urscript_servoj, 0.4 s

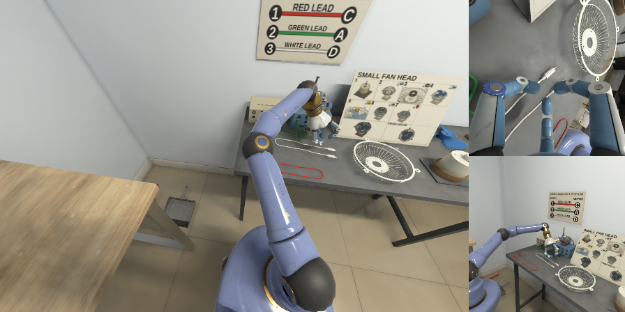R joints -34 69 -89 69 37 81 126, 592 -159 856, -12 -59 -80, -93 -23 30, 23, tips 0 -20 133, 17 10 132, -17 10 133. Torso joints 329. Base. Camera 16 164 1350, 64 11 -76, 17 -99 0
servoj([-0.5999, 1.2128, -1.5619, 1.2041, 0.6456, 1.4152, 2.1973])
rq_move(213)
set_thumb([0.000, -0.020, 0.133])
set_index([0.017, 0.010, 0.132])
set_middle([-0.017, 0.010, 0.133])
set_torso([0.329])
set_base([0.000, 0.000, 0.0000])

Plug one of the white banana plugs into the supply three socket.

servoj([-0.5925, 1.2446, -1.5450, 1.2615, 0.6737, 1.3513, 2.1787])
set_middle([-0.017, 0.011, 0.132])
set_torso([0.330])
